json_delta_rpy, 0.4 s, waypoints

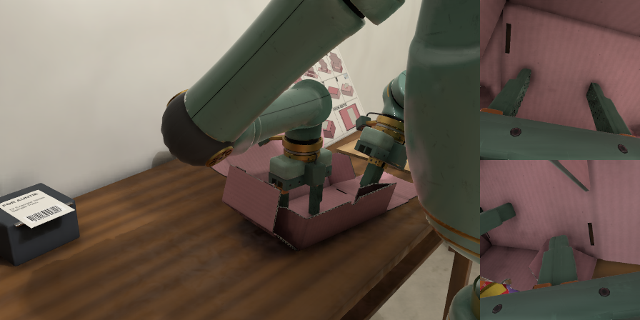R 328 -3 32, -7 48 -88, 13 -87 -48, 0. L 350 131 15, 0 0 -100, 15 -99 0, 69. Base. Camera -317 619 463, 81 -44 -38, -48 -88 0

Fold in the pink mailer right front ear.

{"right": {"position": {"x": -7.4, "y": 6.1, "z": 0.2}, "rotation": {"roll": -1.8, "pitch": -0.2, "yaw": 0.0}}, "left": {"position": {"x": -0.8, "y": 0.7, "z": -11.3}, "rotation": {"roll": 0.1, "pitch": 0.2, "yaw": 0.1}}}
